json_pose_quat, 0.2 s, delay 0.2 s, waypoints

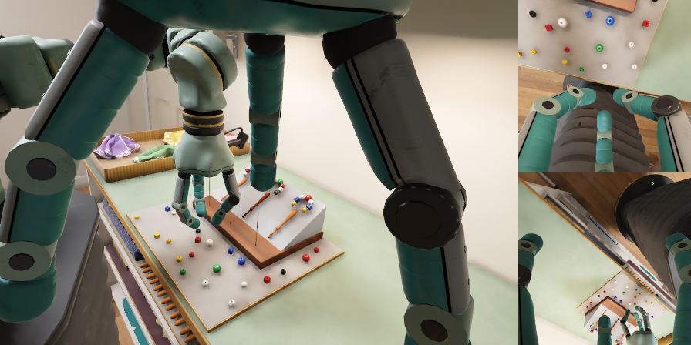R 330 -171 360, 0 0 -100, -57 82 0, 142, tips 0 -82 147, 71 41 147, -71 41 147. L 356 161 166, 0 0 -100, 91 -42 0, 24, tips 0 20 147, 17 -10 147, -17 -10 147. Base. Camera 299 -282 448, 29 87 -41, 95 -29 7
{"right": {"position": [0.330, -0.171, 0.360], "rotation": [0.001, 0.301, -0.954, -0.002], "gripper": 0.142, "thumb": [0.000, -0.082, 0.147], "index": [0.071, 0.041, 0.147], "middle": [-0.071, 0.041, 0.147]}, "left": {"position": [0.356, 0.161, 0.166], "rotation": [0.000, 0.844, 0.536, 0.000], "gripper": 0.024, "thumb": [0.000, 0.020, 0.147], "index": [0.017, -0.010, 0.147], "middle": [-0.017, -0.010, 0.147]}, "base": [0.000, 0.000, 0.000]}

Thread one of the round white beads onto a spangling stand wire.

{"right": {"rotation": [0.000, 0.296, -0.955, -0.002]}, "left": {"position": [0.356, 0.162, 0.089], "rotation": [0.002, 0.843, 0.538, -0.003]}}
